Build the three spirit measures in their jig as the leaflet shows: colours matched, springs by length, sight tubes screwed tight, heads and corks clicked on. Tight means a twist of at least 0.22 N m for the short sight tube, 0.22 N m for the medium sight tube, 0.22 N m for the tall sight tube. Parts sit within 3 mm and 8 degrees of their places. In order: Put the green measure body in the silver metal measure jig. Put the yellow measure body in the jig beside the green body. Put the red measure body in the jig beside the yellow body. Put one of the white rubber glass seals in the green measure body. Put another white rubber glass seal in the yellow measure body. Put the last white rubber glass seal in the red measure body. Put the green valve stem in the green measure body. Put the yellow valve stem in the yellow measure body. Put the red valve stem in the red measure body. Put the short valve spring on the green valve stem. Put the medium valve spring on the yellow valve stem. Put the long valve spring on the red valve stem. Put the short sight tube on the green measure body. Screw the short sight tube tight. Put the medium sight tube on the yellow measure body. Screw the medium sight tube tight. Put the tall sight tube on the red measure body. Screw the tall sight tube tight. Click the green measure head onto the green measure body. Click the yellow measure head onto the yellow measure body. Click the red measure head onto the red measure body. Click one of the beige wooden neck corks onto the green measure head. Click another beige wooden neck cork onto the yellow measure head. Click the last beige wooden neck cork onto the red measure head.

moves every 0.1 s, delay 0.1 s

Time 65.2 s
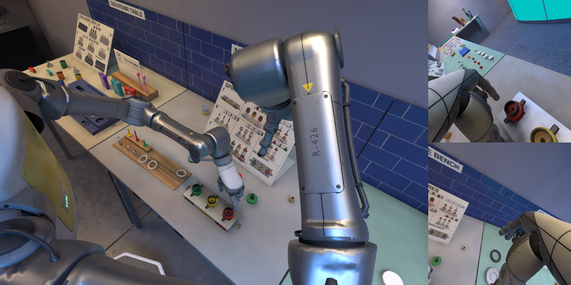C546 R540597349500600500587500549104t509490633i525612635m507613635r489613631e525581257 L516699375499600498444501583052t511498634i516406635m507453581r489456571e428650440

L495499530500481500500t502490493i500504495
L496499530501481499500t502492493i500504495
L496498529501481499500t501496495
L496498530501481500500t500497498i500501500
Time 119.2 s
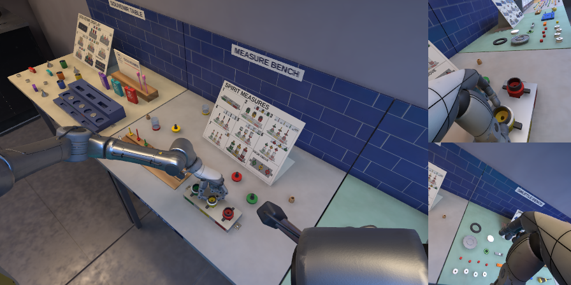C546 R547597280500600500587500550104t509490633i525612635m507613635r489613631e533581188 L502709379502595468400502500020t515476622i518427624m507452572r489455565e389646392

Lt501497499i500503499m500500501
Lt500499500i500501500
Lt500501500i500499500m500500499
Lm500500499
Lt500502500i500499500
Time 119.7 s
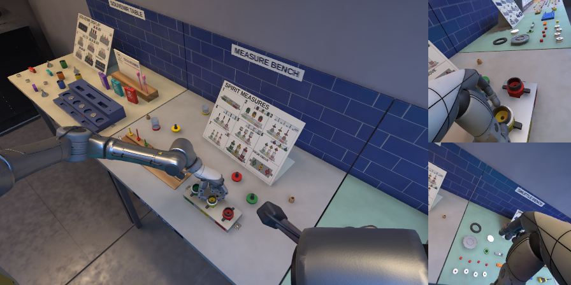C546 R547597280500600500587500550104t509490633i525612635m507613635r489613631e533581188 L502709379502595468400502500021t515477622i518427624m507452572r489455565e389646392

Li500498500
Lt499503500i499495500m500500502r500500502
Lt499506502i499492500m500500505r500501504
Lt499506503i499491502m500500506r500501505
Lm500500505r500501504
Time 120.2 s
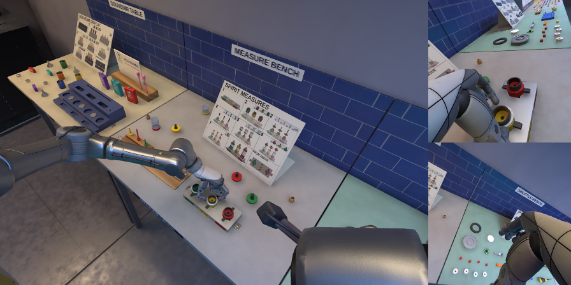C546 R547597280500600500587500550104t509490633i525612635m507613635r489613631e533581188 L502709379502595468400502500029t514482624i517419624m507453576r489456568e389646392

Lt500501500m500500503
Lt500499499
L499497500m500500501r500500501
L499487500
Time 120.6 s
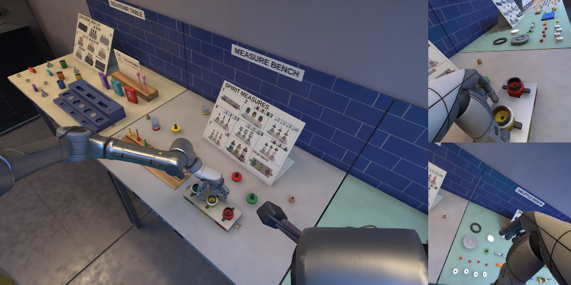C546 R547597280500600500587500550104t509490633i525612635m507613635r489613631e533581188 L502709379502595468400502500033t514483624i516415626m507453579r489457571e389646392

L498476501500501500500
L492469507502505499500
L483470516505509499500
L475479524506514498500
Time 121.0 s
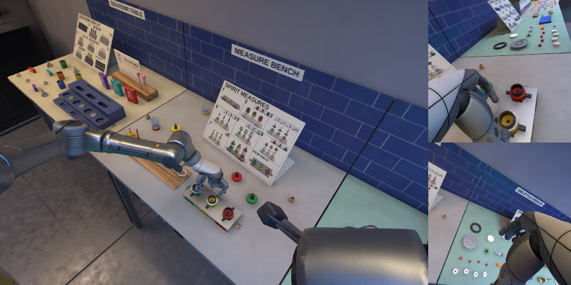C546 R547597280500600500587500550104t509490633i525612635m507613635r489613631e533581188 L500700382502595470400503504033t514483624i516415626m507453580r489457571e387642395

L470490530507517498500
L468497533508518498500
L468499533508518498500
L468499532508518499500
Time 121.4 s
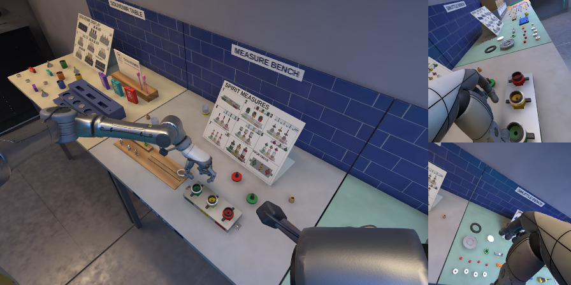C546 R547597280500600500587500550104t509490633i525612635m507613635r489613631e533581188 L488696395499598481404505527033t514483624i516415626m507453580r489457571e380632400

L468498532508518499500
L468498532508518498500
L468500532508518498500
L471508528507516499500
